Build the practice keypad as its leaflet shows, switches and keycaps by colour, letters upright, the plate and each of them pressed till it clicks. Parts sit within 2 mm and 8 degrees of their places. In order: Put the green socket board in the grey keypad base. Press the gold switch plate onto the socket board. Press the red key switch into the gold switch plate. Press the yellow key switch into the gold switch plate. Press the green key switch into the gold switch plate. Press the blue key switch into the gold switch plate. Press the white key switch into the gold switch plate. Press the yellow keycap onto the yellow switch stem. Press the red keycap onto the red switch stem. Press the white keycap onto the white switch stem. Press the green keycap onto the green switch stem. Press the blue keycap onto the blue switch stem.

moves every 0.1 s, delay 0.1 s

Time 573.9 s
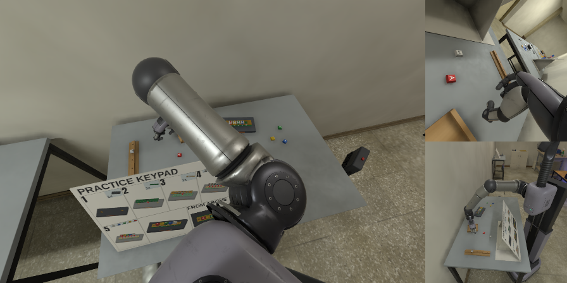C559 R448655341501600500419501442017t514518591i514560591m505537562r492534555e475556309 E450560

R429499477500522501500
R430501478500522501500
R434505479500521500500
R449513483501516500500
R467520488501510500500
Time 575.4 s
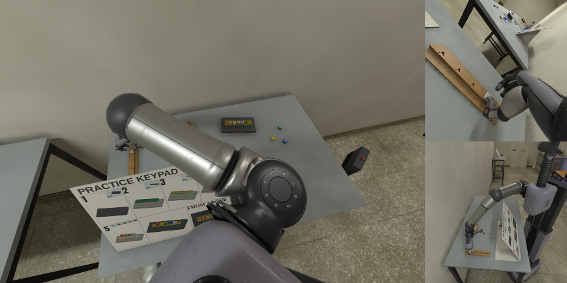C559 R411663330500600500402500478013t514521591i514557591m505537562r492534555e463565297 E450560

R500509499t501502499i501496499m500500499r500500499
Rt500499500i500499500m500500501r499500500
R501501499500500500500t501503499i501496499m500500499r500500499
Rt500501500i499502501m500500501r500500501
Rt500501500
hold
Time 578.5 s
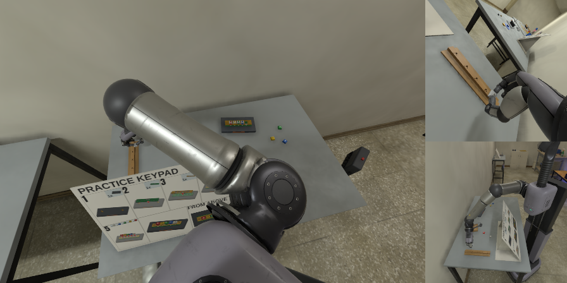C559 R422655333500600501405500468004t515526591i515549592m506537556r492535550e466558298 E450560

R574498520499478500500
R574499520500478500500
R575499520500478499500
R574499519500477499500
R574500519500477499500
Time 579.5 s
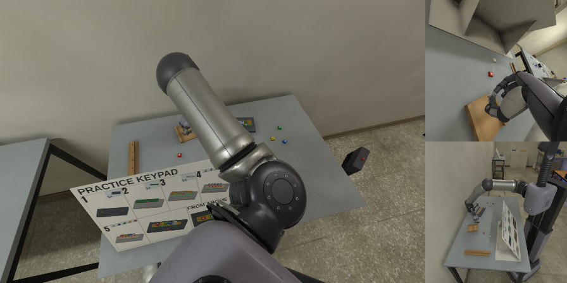C559 R480655350499600500441500419004t515526591i515549592m506537556r492535550e484558318 E450560

R574499520500478499500
R574499520500478499500
R573499519500478500500
R573499519500478500500
R574499519500478500500
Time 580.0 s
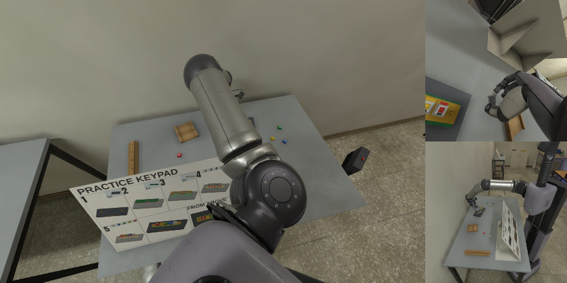C559 R510654358499600500469500405004t515526591i515549592m506537556r492535550e496564326 E450560

R574500520500478499500
R573502519500478499500
R562508516500481499500
R543518511501486500500
R524521506
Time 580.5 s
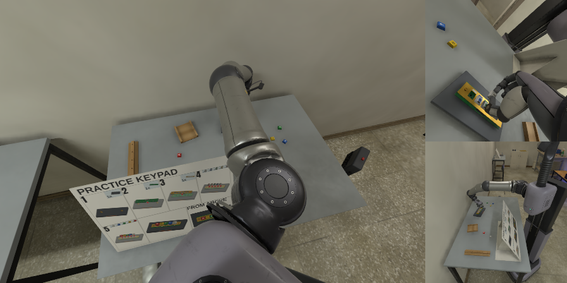C559 R538656366500600499497499400004t515526591i515549592m506537556r492535550e511574331 E450560

R510516502
hold
hold
hold
hold
R499501499500501499500
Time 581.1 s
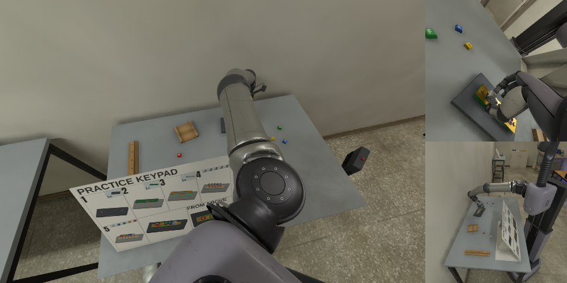C559 R542661367499600500502500400004t515526591i515549592m506537556r492535550e516580331 E450560

R499502500501501498500
R499503500501502497500t499503498
R499503500502502497500
R499502499
hold
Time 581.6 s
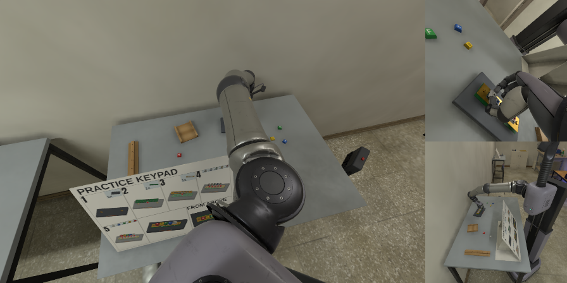C559 R542662368502600502500502400004t514526590i515549592m506537556r492535550e516581331 E450560

hold
hold
R500499499499504500500
R500499499498508500500
R500501499
R500503499498505500500
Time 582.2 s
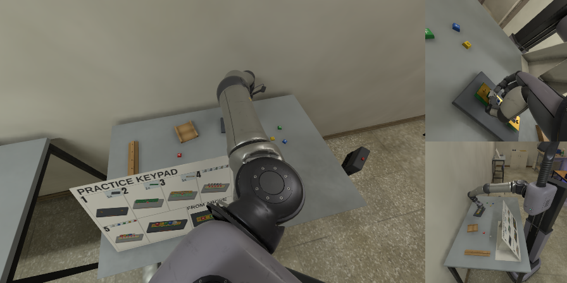C559 R542663368503600501496501400004t514526590i515549592m506537556r492535550e516582331 E450560

R500505498
R500505498
R500505499
R499506499
hold
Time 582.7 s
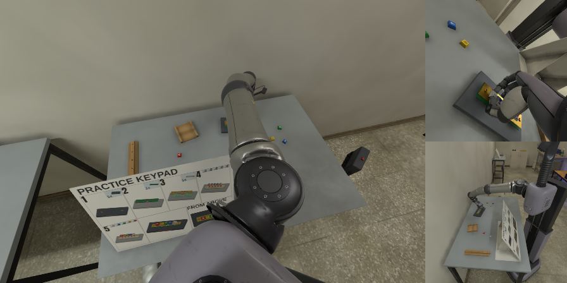C559 R542664368503600499492499400004t514526590i515549592m506537556r492535550e519585331 E450560

R499504499
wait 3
R500503499t500502500i500499500
R500501499t500500501i500499500
Rt500498500i500501500
R499500499t500497500i500503500
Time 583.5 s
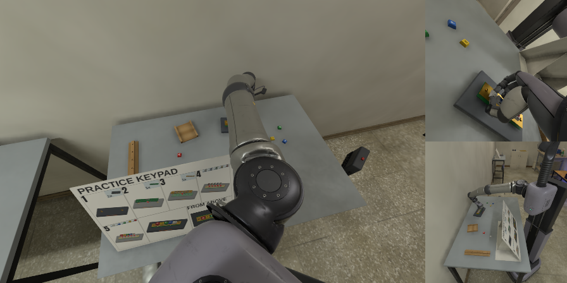C559 R542665368503600499492499400005t514526590i515550591m506537556r492535550e520586331 E450560

Rt499495500i499505500
R500499499t499492502i498510501m500500502r500500501
R500497498t500491502i498512501m500500504r500499503
R499494497t500492502i498513502m500500504r500499504
R499486497t501495501i499510501m500500504r500499504
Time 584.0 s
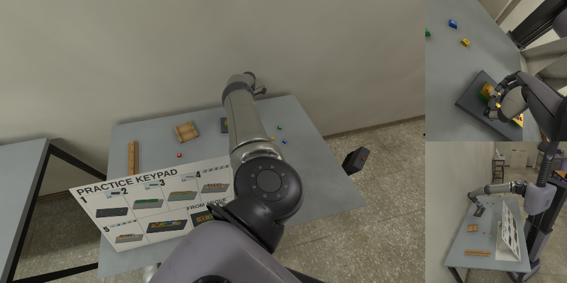C560 R542665368503600499492499400013t513520590i515555590m506536558r492535551e519586330 E450560

R501478497501502500500t501501500i500501500
R509473494501511500500t500503500i500497500e501470503
R518473488500523501500t500503500
R527480483500534501500
R532489479500540501500i500499500
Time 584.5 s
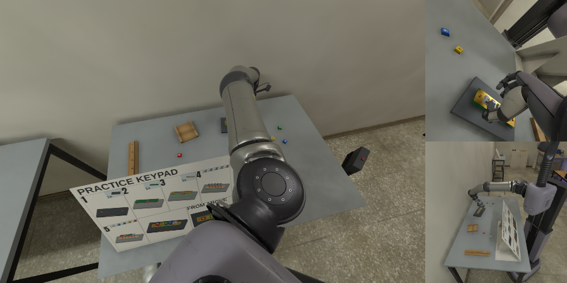C559 R544657366503600500482500402018t514518591i514561592m506536562r492534555e519577332 E450560

R534495478500543501500
R534498477501544501500
R534499477501545501500
R535499477501545500500
R535499477500545500500e535489494
